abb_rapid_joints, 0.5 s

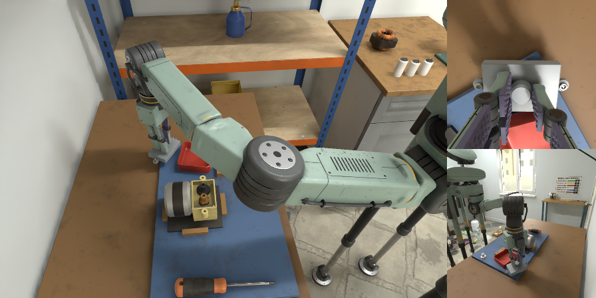R joints -2 104 89 70 77 96 150, 742 -340 72, 0 0 -100, -62 -78 0, 20. Torso joints 618. Camera 710 239 632, -16 -67 -73, -97 23 0
MoveAbsJ [-2.2,103.9,88.8,69.6,77.4,95.8,150.4], vmax, fine, tool0;
g_MoveTo 19.8;
Set_torso [618.0];

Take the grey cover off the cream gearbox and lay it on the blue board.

MoveAbsJ [-2.6,102.4,89.8,70.7,78.5,94.2,149.9], vmax, fine, tool0;
g_MoveTo 36.0;
